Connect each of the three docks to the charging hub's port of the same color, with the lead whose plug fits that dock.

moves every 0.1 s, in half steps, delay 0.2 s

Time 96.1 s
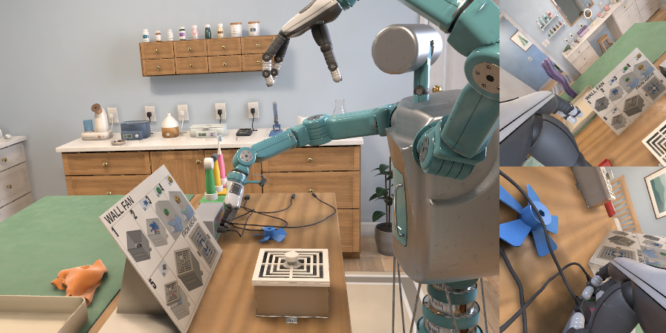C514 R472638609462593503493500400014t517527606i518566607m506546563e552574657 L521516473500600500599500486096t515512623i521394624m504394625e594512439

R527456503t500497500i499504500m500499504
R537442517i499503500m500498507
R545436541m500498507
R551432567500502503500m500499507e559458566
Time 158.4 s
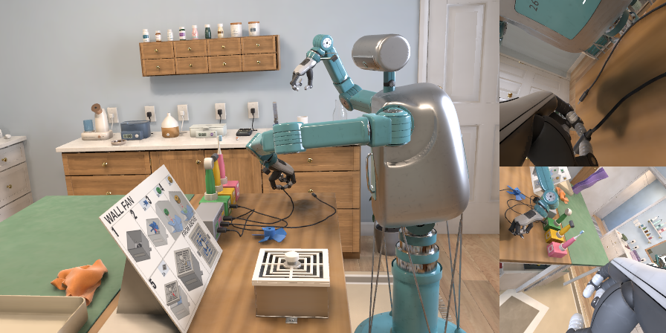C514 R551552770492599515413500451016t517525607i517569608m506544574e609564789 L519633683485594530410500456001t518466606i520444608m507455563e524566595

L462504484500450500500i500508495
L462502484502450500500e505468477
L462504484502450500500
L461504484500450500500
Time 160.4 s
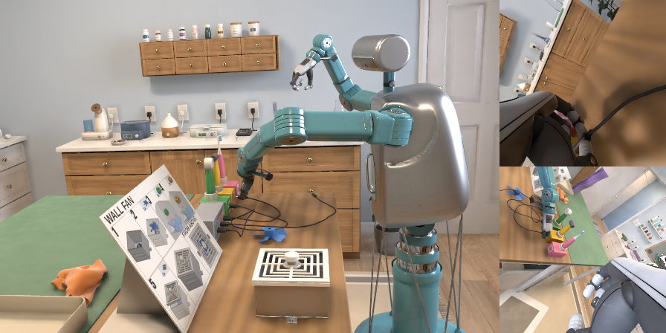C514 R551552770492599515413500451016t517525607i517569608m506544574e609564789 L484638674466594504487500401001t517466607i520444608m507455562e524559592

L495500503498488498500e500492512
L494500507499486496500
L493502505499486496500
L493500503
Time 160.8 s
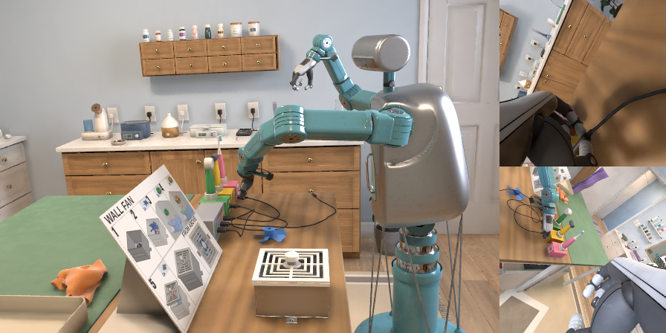C514 R551552770492599515413500451016t517525607i517569608m506544574e609564789 L483638675466594502493499400001t517466607i519444608m507455562e524557594

L494500501500496500500
L492500500
L489500502t501491495i501510493
L487500501t501489494i501512492
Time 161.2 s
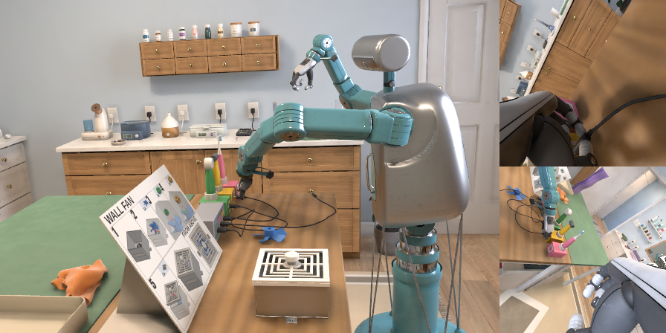C514 R551552770492599515413500451016t517525607i517569608m506544574e609564789 L483638675468595500498499400001t518466607i519444608m507455562e524557596

L486498499t501487493i503513491
Lt500485493i502514491
Lt501484492i501516489
L492498498t502483491i503517488
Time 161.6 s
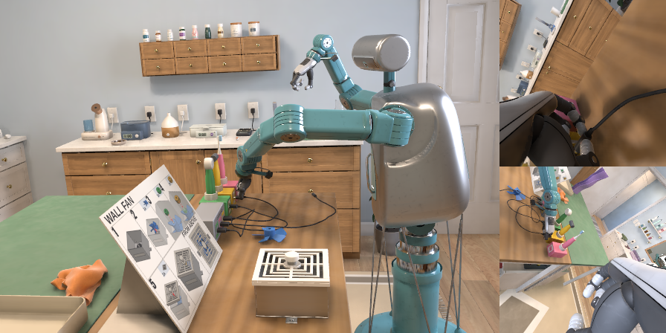C514 R551552770492599515413500451016t517525607i517569608m506544574e609564789 L481638676468595500498499400001t519466606i520444608m507455562e524558596

hold
hold
hold
hold
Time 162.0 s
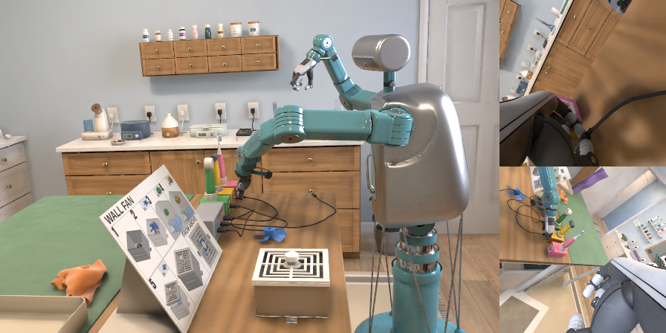C514 R551552770492599515413500451016t517525607i517569608m506544574e609564789 L481638676468595500498499400001t519465606i519443608m507455562e524558596

L491498496500504500500
L489496496500508500500
L487496495502510502500
L485498495502510502500
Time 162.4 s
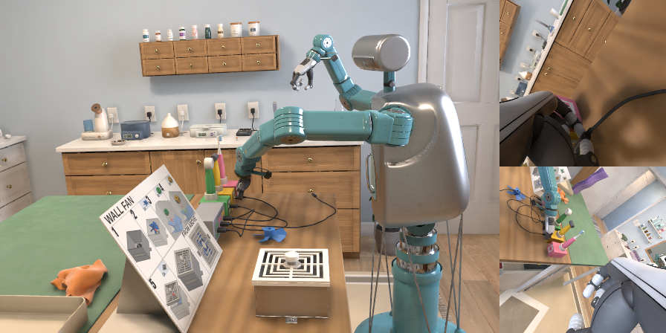C514 R551552770492599515413500451016t517525607i517569608m506544574e609564789 L481638676468595501495499400001t519465606i519443608m507455562e524560595

L483498494
L482498496
L484498497
L485498495t500484491i504517487
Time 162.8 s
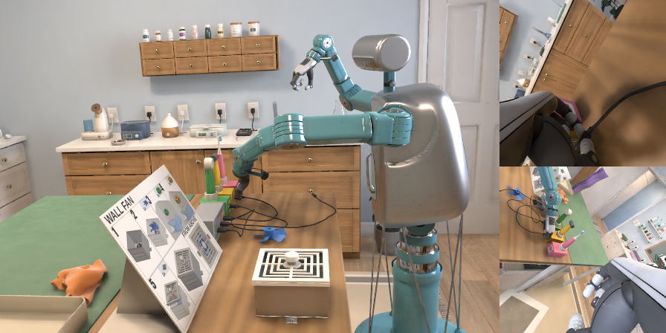C514 R551552770492599515413500451016t517525607i517569608m506544574e609564789 L480638676468595503490499401001t520465606i519443608m507455562e524563594

hold
hold
hold
L491498496
L497498495
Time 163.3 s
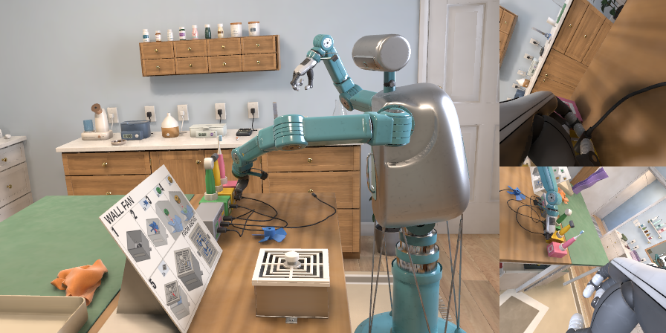C514 R551552770492599515413500451016t517525607i517569608m506544574e609564789 L480638676468595503490499401001t520465606i519443608m507455562e524564594

L503498496
L507498495t499484492i504518487
L509498496
L509498498
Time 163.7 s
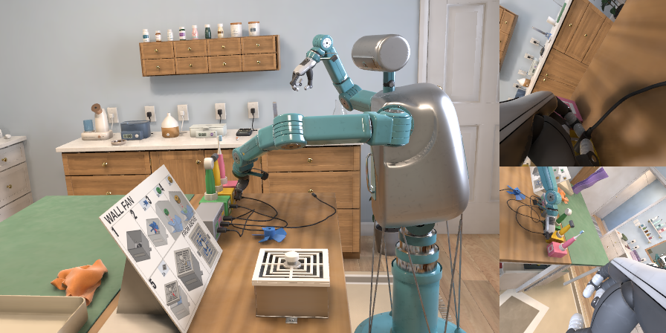C514 R551552770492599515413500451016t517525607i517569608m506544574e609564789 L480638675467594503490499400001t518465606i518443608m507455562e524563594

hold
L502498500
hold
hold
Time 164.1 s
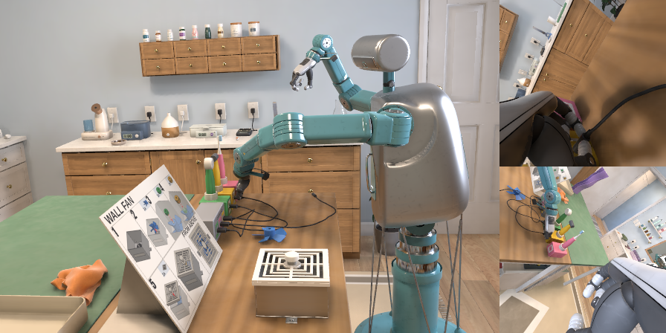C514 R551552770492599515413500451016t517525607i517569608m506544574e609564789 L481638675468595503491499400001t516465606i519443609m507455562e524562593

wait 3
Lt502492496i502510494
Lt500499500i500501500
Lt500501500i500499500
Lt500502500i500498500
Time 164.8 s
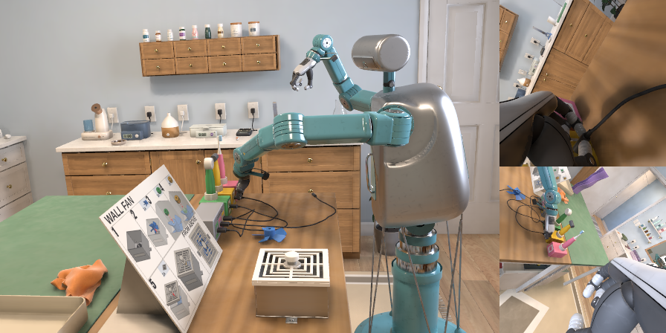C514 R551552770492599515413500451016t517525607i517569608m506544574e609564789 L481638675468595503491500400001t516466607i519443609m507455562e524562593

Lt500502500i500498499
Lt500503501i499498499
Lt501506501i499494499m500501504
Lt501503500i499495500m500502507
L500500500t501500499m500502508
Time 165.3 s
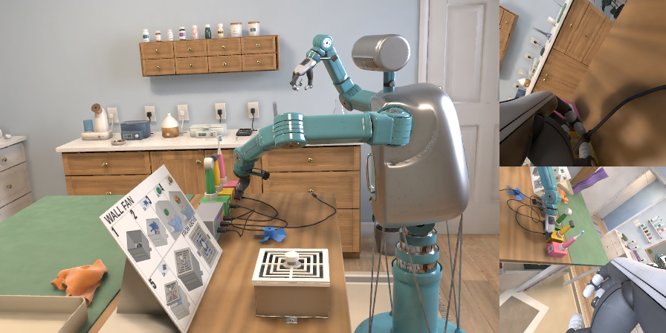C514 R551552770492599515413500451016t517525607i517569608m506544574e609564789 L481638675468595503490499400006t516469608i518440608m507455562e524562593

Lm500500506
L506490499m500499505
L516474499
L531458500500502500500t500503500i499497500
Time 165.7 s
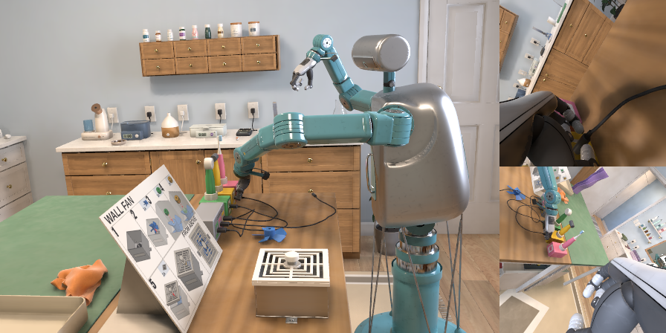C514 R551552770492599515413500451016t517525607i517569608m506544574e609564789 L481638675467595503490499400009t517471607i518436608m507457571e524562593

L548452504500506500500
L563456511500514500500
L572468519500526500500e504480491
L577480524500540500500e502500490
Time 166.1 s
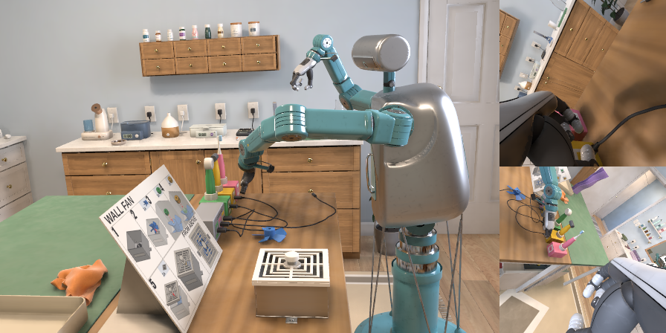C514 R551552770492599515413500451016t517525607i517569608m506544574e609564789 L489629676467594504487500401013t517473607i517433608m507456574e525553590

L583488525500552498500
L587492524500558498500
L591496525500560500500
L588496527500560500500
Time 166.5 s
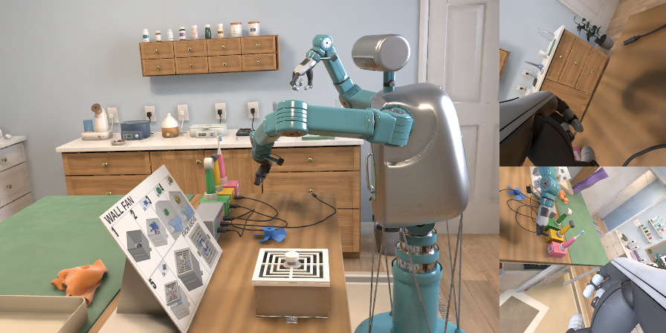C514 R551552770492599515413500451016t517525607i517569608m506544574e609564789 L505625681470594514458500409014t517473607i517433608m507456574e525556589

L590498527500560500500e494524529
L588502529500558500500e494520540
L588506531500558500500e494522548
L582510529500556498500e497526554
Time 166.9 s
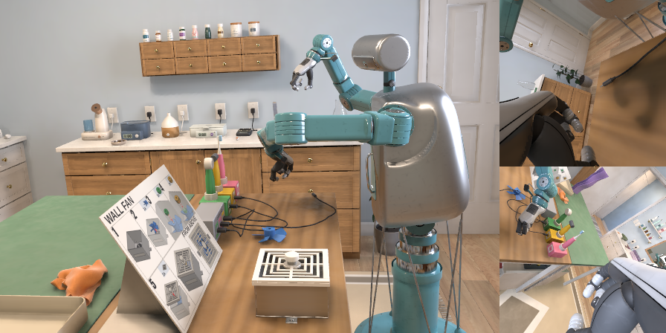C514 R551552770492599515413500451016t517525607i517569608m506544574e609564789 L524625686477594525424499435014t517473607i517433608m507456574e524561594

L574514526500550498500
L566520524500540498500
L563528521500530500500
L549536518500520500500
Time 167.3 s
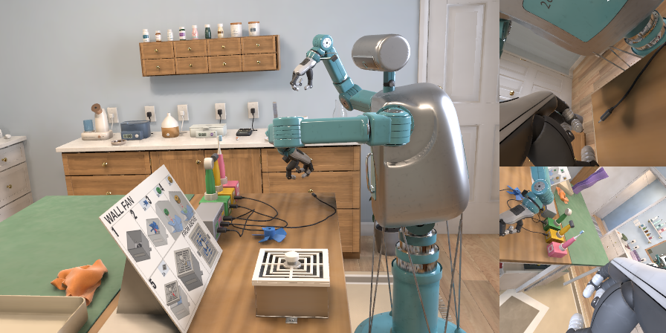C514 R551552770492599515413500451016t517525607i517569608m506544574e609564789 L541627692489594532405500468014t517473607i517433608m507456574e524567604

L536542512500512500500
L521538506e501516515
L514530503
L506518501
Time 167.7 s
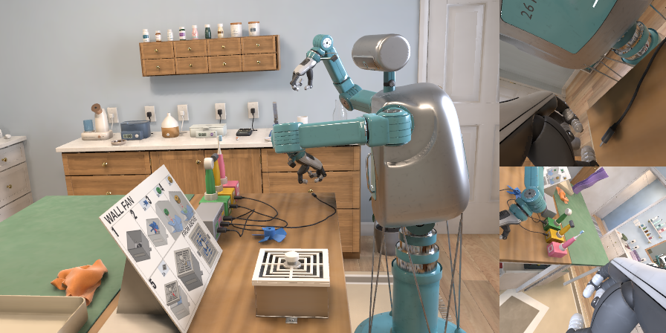C514 R551552770492599515413500451016t517525607i517569608m506544574e609564789 L551634696493594533402500480014t517473607i517433608m507456574e524572610

hold
hold
hold
hold
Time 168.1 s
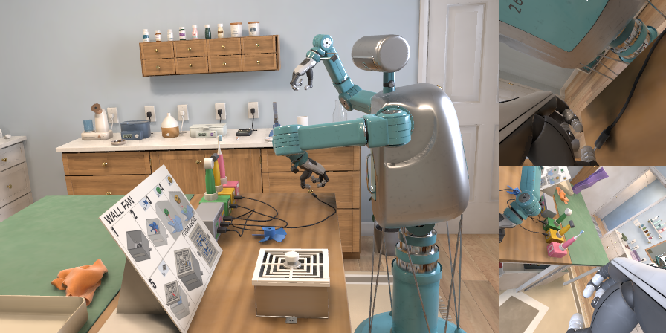C514 R551552770492599515413500451016t517525607i517569608m506544574e609564789 L552638696493594533402500480014t517473607i517433608m507456574e524573611

L502504498
L503510496
L503514495
L503512495
L503512495502502500500
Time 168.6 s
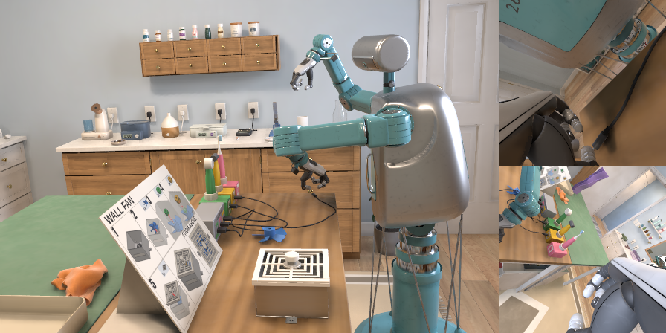C514 R551552770492599515413500451016t517525607i517569608m506544574e609564789 L552639695493594533402500480014t517473607i517433608m507456574e524574610

L503512496
L501512496
L501510496
L501510496
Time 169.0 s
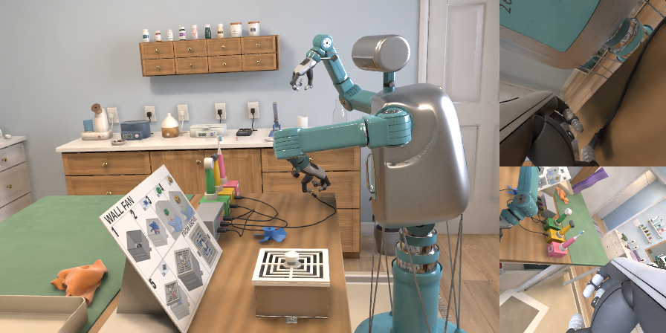C514 R551552770492599515413500451016t517525607i517569608m506544574e609564789 L553642695493594534402500481014t517473607i517433608m507456574e524575609

L503510496
L500512498
L500510500
L500508500
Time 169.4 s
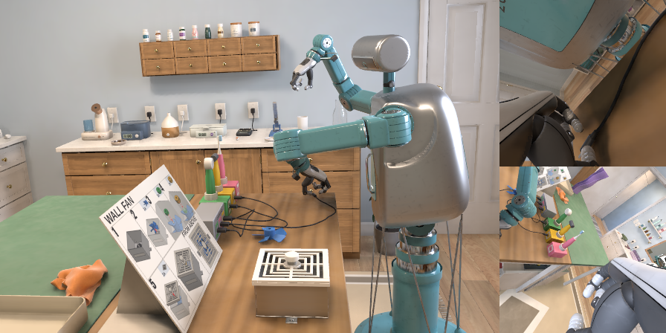C514 R551552770492599515413500451016t517525607i517569608m506544574e609564789 L553644694493594534402500481014t517473607i517433608m507456574e525577609

L500506500
hold
L500504500
L500504500
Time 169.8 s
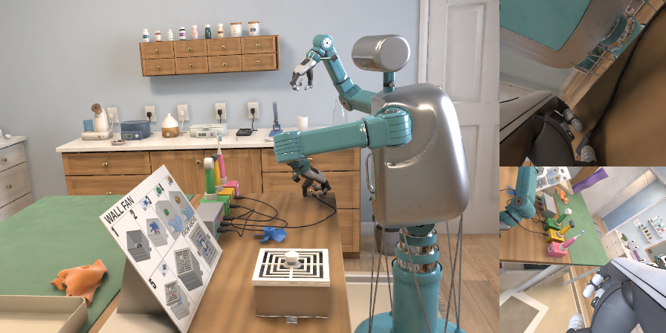C514 R551552770492599515413500451016t517525607i517569608m506544574e609564789 L553645694493594534402500481014t517473607i517433608m507456574e525578609

L500504500
L500506500i500499500
L500500500
Li500499500
Lt500501500
hold
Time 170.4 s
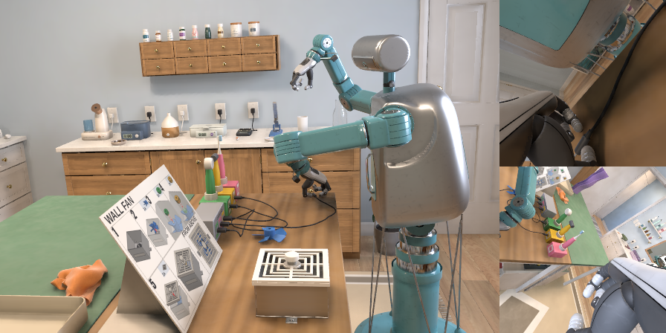C514 R551552770492599515413500451016t517525607i517569608m506544574e609564789 L553645694493594534402500481015t517474607i517432607m507456574e525578609

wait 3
Lt500497500i500503500
Lt500495499i500505500
hold
Lt501497500i501505500
Li501505500
Lt500498500i500505500
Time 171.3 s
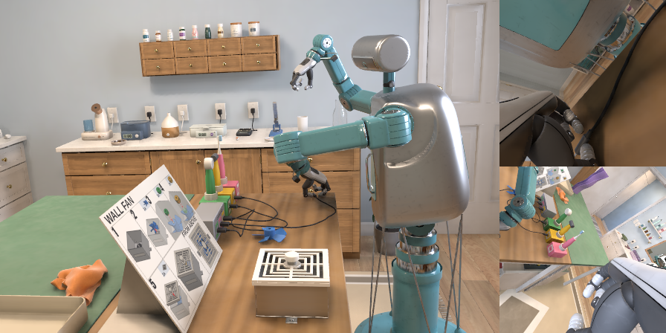C514 R551552770492599515413500451016t517525607i517569608m506544574e609564789 L553645694493594534402500481008t517470606i518437608m507456574e525578609

Lt500498500i500505500
Lt500497500i501505500
Lt500497500i501505500
Lt500501500i500501500
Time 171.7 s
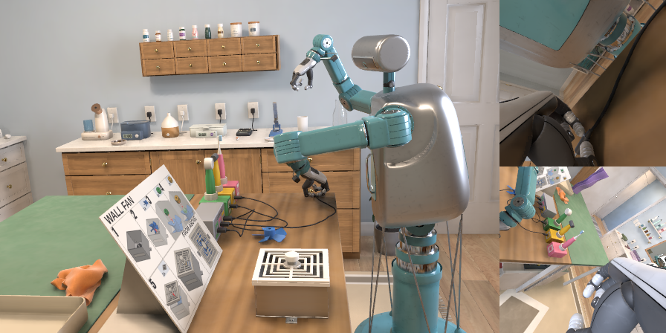C514 R551552770492599515413500451016t517525607i517569608m506544574e609564789 L553645694493594534402500481002t518467606i518443608m507456574e525578609

Lt500497498i500503498m500500499
Lt501493496i501506496m500500497
Lt501490494i502509494
L500496500t501492496i502507496m500500497
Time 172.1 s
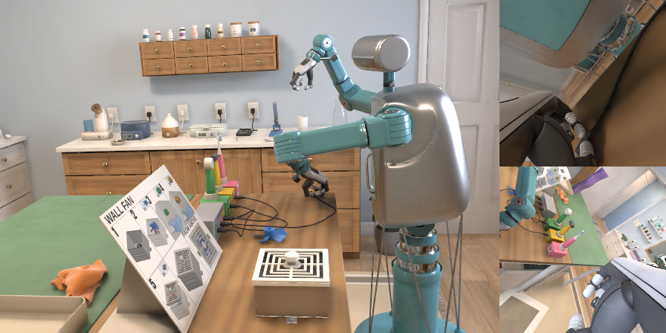C514 R551552770492599515413500451016t517525607i517569608m506544574e609564789 L553645694493594534402500481001t518466606i519445608m507456573e525578609

L500490500t500494497i501506497m500500497
L500482500t500495498i500505498m500500497
L500478500m500500497
L500476500m500500497
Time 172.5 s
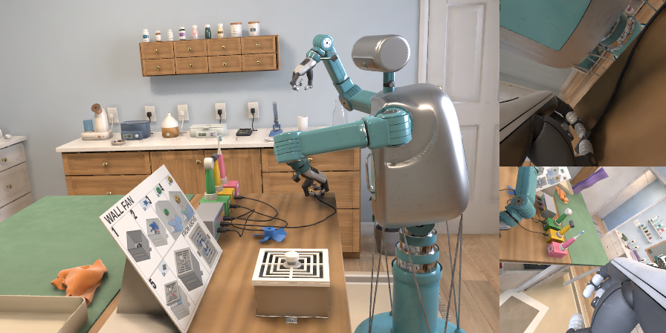C514 R551552770492599515413500451016t517525607i517569608m506544574e609564789 L553644694493594534402500481000t518466606i519444608m507456569e525577609

L500476500m500500497
L500478500
L500480500m500499497
L500488500
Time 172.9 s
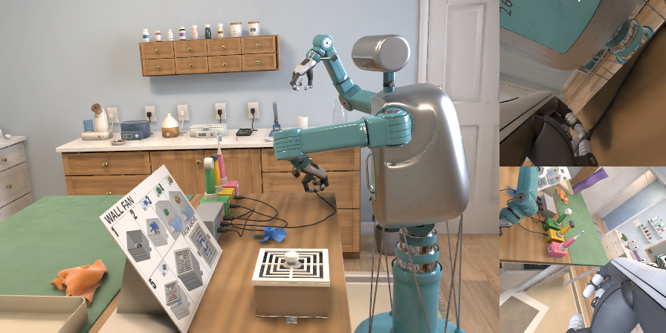C514 R551552770492599515413500451016t517525607i517569608m506544574e609564789 L553639694493594534402500481000t517466606i519444608m507456565e524574608

hold
hold
L490484500500498498500i501506496
L475470501500494498500t502493496i502508495
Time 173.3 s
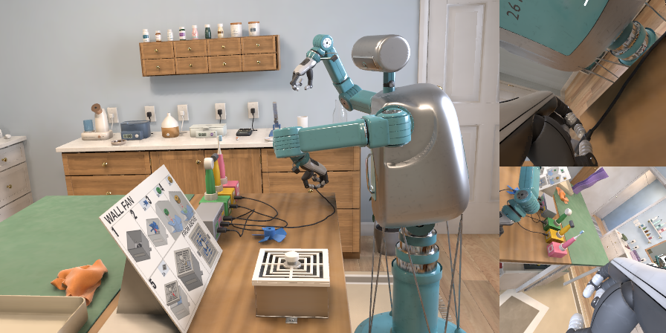C514 R551552770492599515413500451016t517525607i517569608m506544574e609564789 L553637694493594534402500481001t517466606i519444608m507455563e524574608

L456474503500482500500e497478487
L444490505498470500500t501491496i502509495e497480483
L436500503498458500500e498484479
L434504503500452500500e499486477
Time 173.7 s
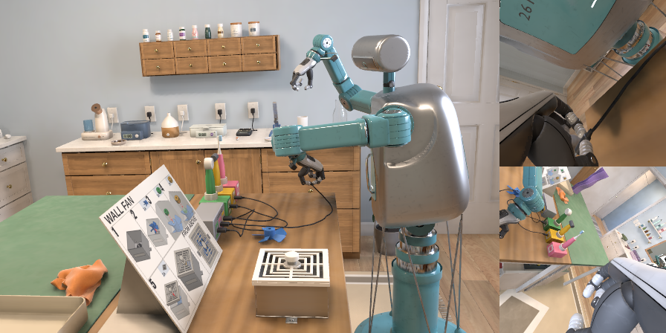C514 R551552770492599515413500451016t517525607i517569608m506544574e609565789 L547633694491594533404500473001t518466606i520445608m507455563e523570606

L434506503500450500500e498482479
L434504505500450500500
L434504505498448500500
L434506505498448500500
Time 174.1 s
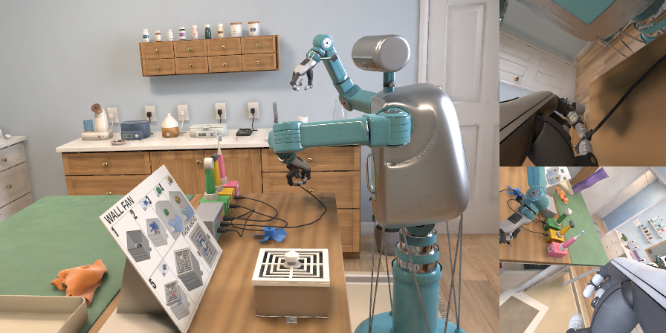C514 R551552770492599515413500451016t517525607i517569608m506544574e609565789 L533634695481594528418501442001t518465606i520445608m507455563e523567602

L436506505500450500500i500510494
L435504507500450500500e503460517
L433504507500450500500t502489494i503511493e504454527
L433506507500450500500t502487493i503512492e508448539
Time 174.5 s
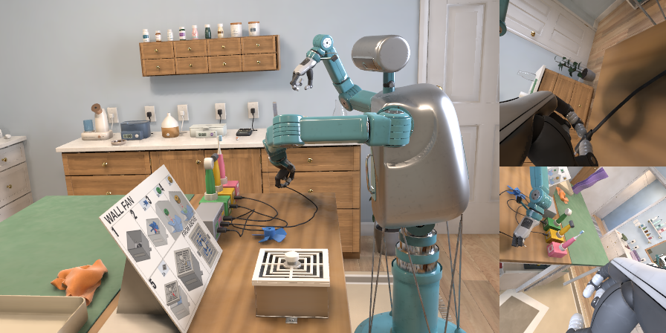C514 R551552770492599515413500451016t517525607i517569608m506544574e608565789 L519635696473595518445500417001t518466607i519445608m507455563e523561603

L438506505500454500500t502485492i503514491e508460539
L442504506500462500500t502483491i504515490e506482532
L441506508500474500500t502482489i504516488e499518514
L439508510500484500500t501486492i503513491e495548503
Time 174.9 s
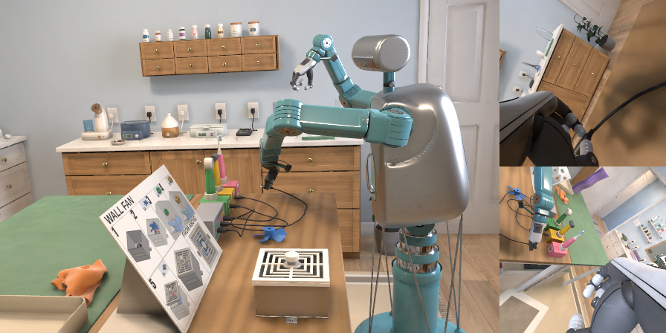C514 R551552770492599515413500451016t517525607i517569608m506544574e609564789 L505636697469595508475500403000t519465607i519445608m507455563e525554610

L441508508500492500500t500489494i502511493m500500499e496554501
L448506505500496500500t501487493i503512492
L465506503t501486492i502514491
L477506501t502484491i502515489
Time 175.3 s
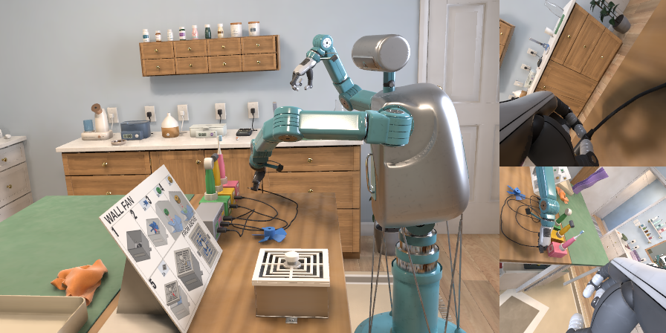C514 R551552770492599515413500451016t517525607i517569608m506544574e609564789 L493638698469595505486500401000t518465606i520445608m507455562e524564611

Lt501485491i503514490
L496500501t501489494i502511493
Lt501492496i502508495
hold
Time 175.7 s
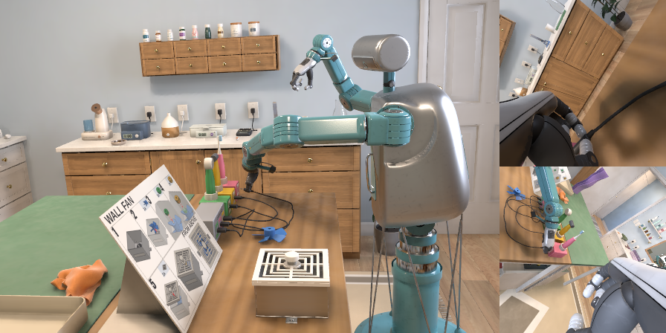C514 R551552770492599515413500451016t517525607i517569608m506544574e609564789 L489638698469595505486500401000t518465606i519445608m507455562e524566611

hold
L500498500499496494500
L498498502499492485500
L496500501498492481500
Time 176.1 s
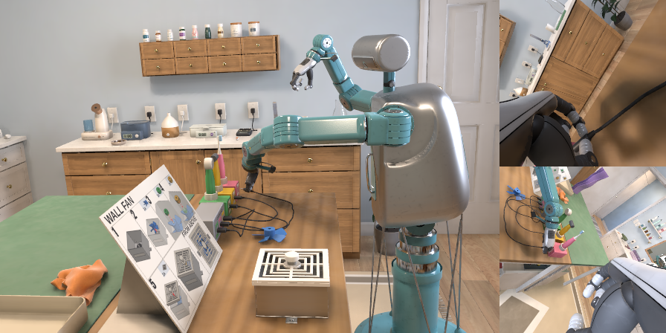C514 R551552770492599515413500451016t517525607i517569608m506544574e609564789 L489638698469595505486500401000t518465606i521445608m507455562e524566611

L494500501498492481500
L494498501497490483500
L495500503497490485500
L493500503498494489500
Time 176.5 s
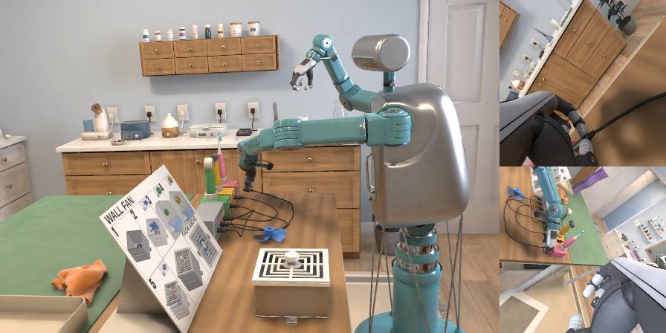C514 R551552770492599515413500451016t517525607i517569608m506544574e609564789 L488638699481598502492500400000t518465606i521445608m507455562e525570614

L492500500
L494500501
L493498503
L493500503
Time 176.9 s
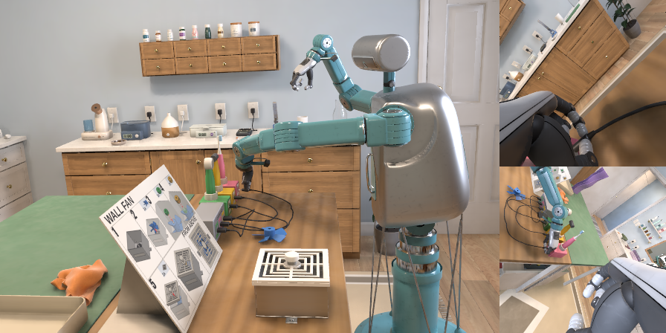C514 R551552770492599515413500451016t517525607i517569608m506544574e609564789 L487638699487599500496499400000t518465606i521445608m507455562e525571616

L494500501
hold
hold
L494500501t501490495i500511493m500500501
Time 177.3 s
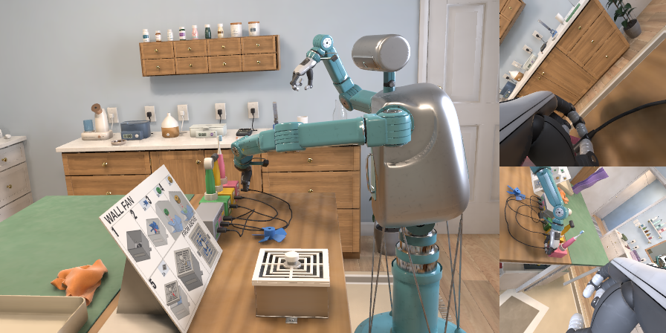C514 R551552770492599515413500451016t517525607i517569608m506544574e609564789 L486638699487599500496499400000t519465606i521445608m507455562e525572617

L492500500500502500500t502488494i501513491
L492500498500504500500t502486493i501514490
L490498498t502484491i503515489
L490500498t502483490i504517488
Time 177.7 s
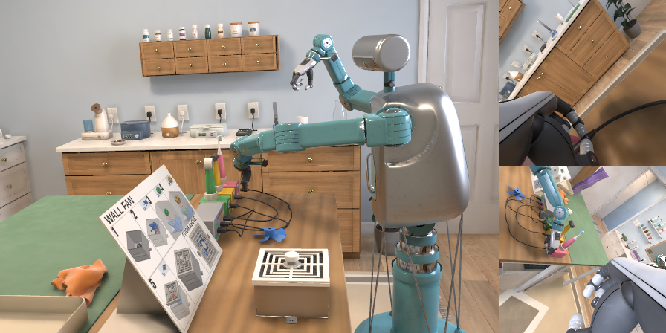C514 R551552770492599515413500451016t517525607i517569608m506544574e609564789 L486638699487599500495499400000t519465606i519445608m507455563e526573618

L490500498
L488498500
L488498500
L486498499
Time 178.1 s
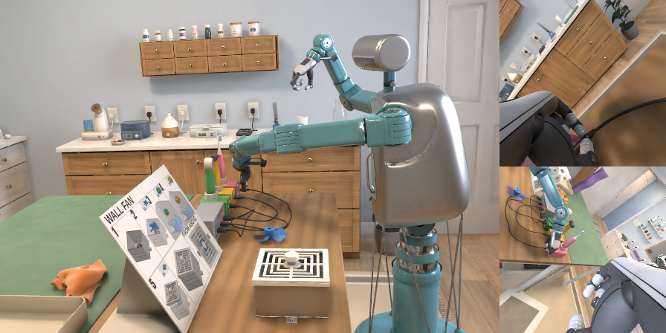C514 R551552770492599515413500451016t517525607i517569608m506544574e609564789 L485638699488599500494499400000t520465606i519445608m507455563e526573619

L484498499
L482496498
L480496496
L480498496
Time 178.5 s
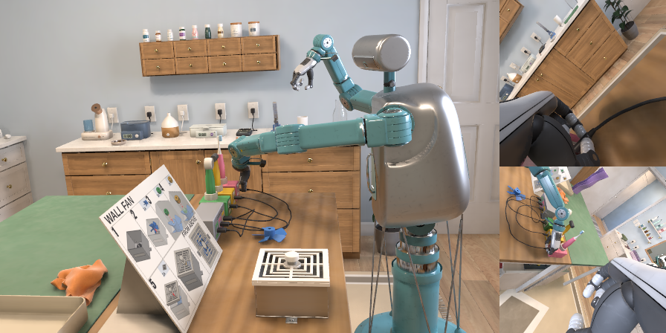C514 R551552770492599515413500451016t517525607i517569608m506544574e609564789 L485638700488599500493499400000t521465606i519446608m507455563e526574620

L478498497
L476498497
L476498497
L475498495
